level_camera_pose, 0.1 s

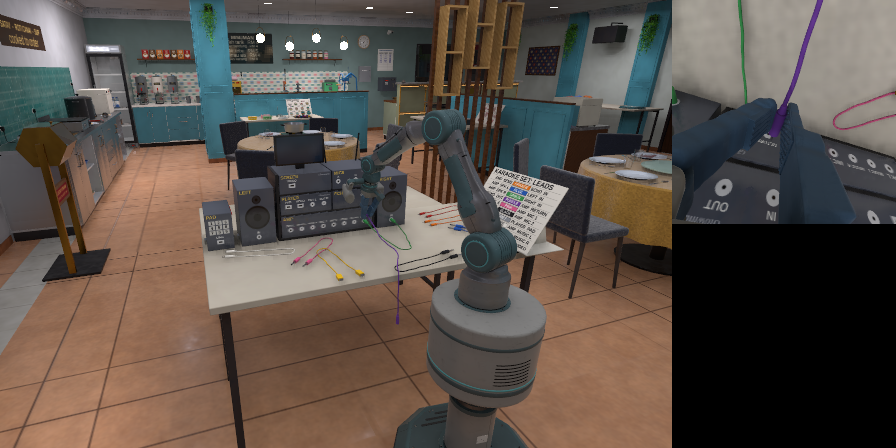R 120 591 1644, -10 96 25, -93 0 -38, 10. Base. Camera 1511, 0 36 93, 100 1 0
R530648661490596525407500462010 B500500500

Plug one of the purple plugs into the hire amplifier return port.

R529654664490596526407500463006
